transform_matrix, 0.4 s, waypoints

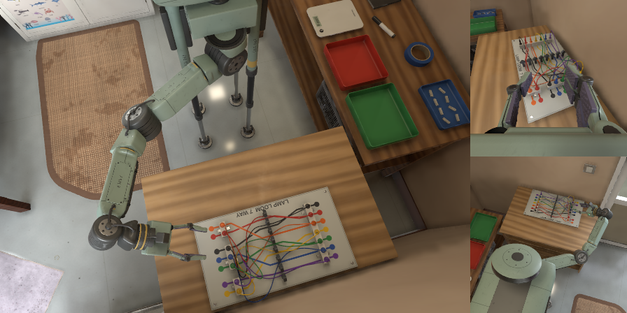R 797 -228 197, 30 81 -51, 94 -35 0, 60. Base. Camera 851 -136 1038, -31 8 -95, 26 96 0
matrix: 0.172 0.937 0.303 0.797 0.475 -0.348 0.808 -0.228 0.863 0.005 -0.506 0.197; gripper: 0.060
base: 0.000 0.000 0.000

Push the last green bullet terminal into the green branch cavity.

matrix: 0.171 0.939 0.298 0.784 0.472 -0.344 0.812 -0.233 0.865 0.002 -0.502 0.204
